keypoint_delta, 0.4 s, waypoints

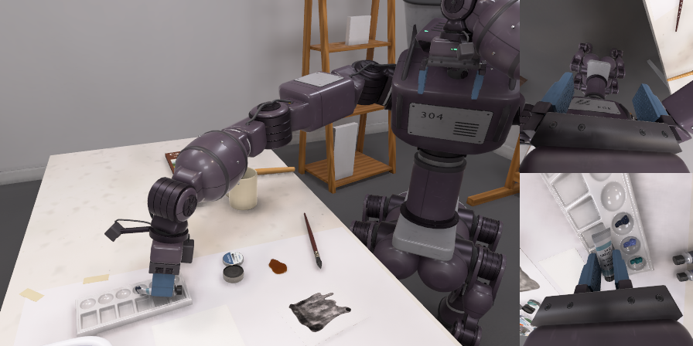R -188 523 596, -17 97 -18, -15 15 98, 22. L 400 217 854, 0 100 0, -90 0 44, 94. Camera 562, 0 43 90, 100 1 0

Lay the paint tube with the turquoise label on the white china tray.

R500500500503498485498502514 L499500500
